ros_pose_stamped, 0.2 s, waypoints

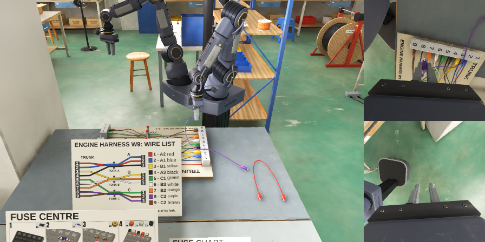R 304 -504 331, 0 0 -100, 26 -97 0, 23. L 300 217 155, 0 0 -100, 61 79 0, 11. Base. Camera 1222 1015 878, -61 -60 -52, -70 72 0
right_pose: {position: {x: 0.3035, y: -0.5041, z: 0.3308}, orientation: {x: -0.991, y: -0.132, z: -0.002, w: 0.001}}
right_gripper: {position: 0.0235}
left_pose: {position: {x: 0.3003, y: 0.2173, z: 0.1553}, orientation: {x: -0.324, y: -0.946, z: -0.002, w: 0.001}}
left_gripper: {position: 0.0115}
base: {forward: 0.0000, left: 0.0000, turn_left: 0.000}

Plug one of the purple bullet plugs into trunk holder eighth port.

right_pose: {position: {x: 0.3036, y: -0.5041, z: 0.3308}, orientation: {x: -0.991, y: -0.132, z: -0.002, w: 0.001}}
left_pose: {position: {x: 0.3058, y: 0.1980, z: 0.1186}, orientation: {x: -0.360, y: -0.933, z: -0.001, w: 0.002}}
left_gripper: {position: 0.0005}
